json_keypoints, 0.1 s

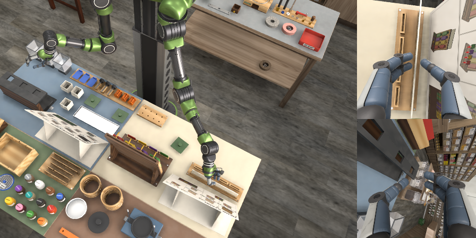R 443 -525 1058, 66 -55 -50, 38 -32 87, 32, tips 0 -25 145, 12 23 146, -12 24 147. L 476 767 897, 0 47 -88, 100 0 1, 15, tips 0 17 145, 12 -16 146, -12 -15 146. Base. Camera 1132 732 2602, -46 -17 -87, -48 88 8
{"right": {"points": [363.7, -458.6, 1118.2, 433.5, -516.8, 1035.7, 453.3, -533.5, 1080.3], "thumb": [0.0, -25.1, 145.3], "index": [11.5, 23.4, 146.1], "middle": [-11.5, 23.8, 146.8]}, "left": {"points": [475.8, 711.2, 1002.8, 494.0, 767.5, 896.9, 458.6, 767.4, 896.7], "thumb": [0.0, 16.8, 145.1], "index": [11.5, -15.8, 146.3], "middle": [-11.5, -15.5, 146.3]}, "base": [0.0, 0.0, 0.000]}

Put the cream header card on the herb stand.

{"right": {"points": [363.8, -458.6, 1118.2, 433.6, -516.8, 1035.6, 453.4, -533.5, 1080.4], "thumb": [0.0, -24.6, 145.8], "index": [11.5, 23.5, 146.1], "middle": [-11.5, 23.7, 146.9]}, "left": {"points": [475.3, 710.2, 979.5, 493.4, 766.5, 873.7, 458.2, 766.5, 873.5], "thumb": [0.0, 17.0, 145.2], "index": [11.5, -15.1, 146.2], "middle": [-11.5, -15.6, 146.3]}, "base": [0.0, 0.1, 0.000]}
